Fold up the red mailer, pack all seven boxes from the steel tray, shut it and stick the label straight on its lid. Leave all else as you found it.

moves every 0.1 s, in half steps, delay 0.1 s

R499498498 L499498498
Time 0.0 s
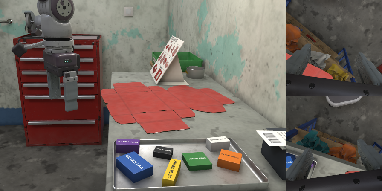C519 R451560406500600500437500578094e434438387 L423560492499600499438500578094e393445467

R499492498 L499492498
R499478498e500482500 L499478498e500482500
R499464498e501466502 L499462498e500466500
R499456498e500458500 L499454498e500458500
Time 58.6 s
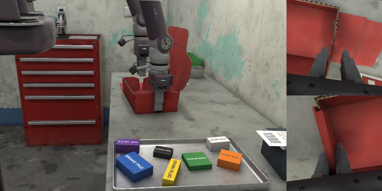C519 R515586466500600500475500597013e487466451 L499569525502600496476505597030e464450521

R499498502 L478502591480500495500
L476514595480500495500
L474516594480500495500
R497498498508500502500 L475520592480500495500
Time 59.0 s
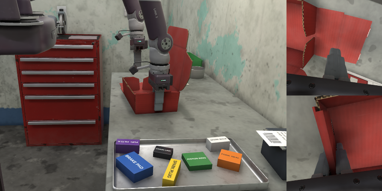C519 R515586466500600500475500597013e487466451 L495568544505598479477522595000e458452540

R498498496517500503500 L477524586480498495500
R498496495520500505500 L481522570481498496500
R499496493520500505500 L486516549482500495500
R499498493520500505500 L492506526
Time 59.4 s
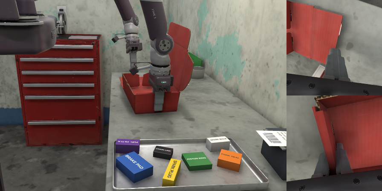C519 R515585466497600509475490596013e488465447 L490573563509593463477538590000e452464557

R499498495519500504500 L496500507498500499500
R499498495516500504500
R500496496512500502500
L499498497
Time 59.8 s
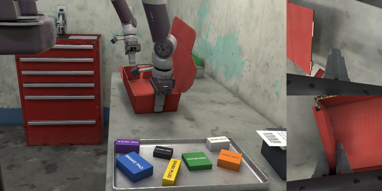C519 R515585465494597523476477594013e489467441 L489574567510591459478542588000e450468560

hold
hold
hold
hold
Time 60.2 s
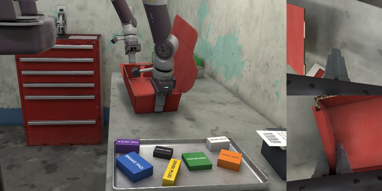C519 R515585465494597525476474594013e489467439 L489574567510591459478542588000e450467560

R498498496 L498496496
R497500494 L496496495
hold
hold
